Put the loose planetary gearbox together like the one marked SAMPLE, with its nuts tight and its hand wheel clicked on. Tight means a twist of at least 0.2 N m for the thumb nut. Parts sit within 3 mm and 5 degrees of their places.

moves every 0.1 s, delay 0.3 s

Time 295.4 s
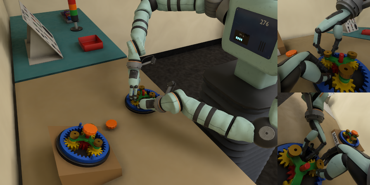C537 R496640435499600501483501402022t511522604i517559606m503553603e514566522 L507650431493573568600501509000t513470604i513451606m505463563e595618361

R500495500t501500500
R499488500t500501500 Li498493500
R501484501500493500500 Li498494500
R506482501500483500500 Lt491507500
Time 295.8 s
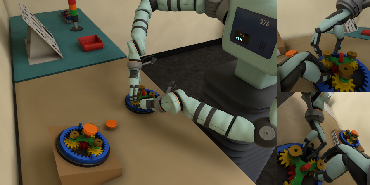C537 R496640435499600501483501402037t513514604i517564606m503563604e514566522 L507650431493573569600501509000t513470605i513451606m505463563e595618361

R511485502500470500500 Lt491508500
R516493502500455499500 Li499496500
R519499501500447499500
R519500501499444499500 Li499497501
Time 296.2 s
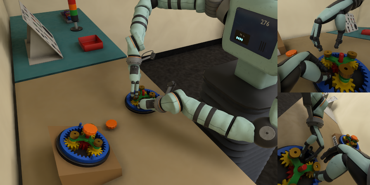C537 R498633435498600502501502400036t513515604i518563606m503563605e514562523 L507650431494573569600500509000t514469605i513449606m505463563e595618361

R519500501500443499500e491510467
R520499502500442499500e490504462
R519499502501445499500 Lt491506501i499497501
R517499502501450500500
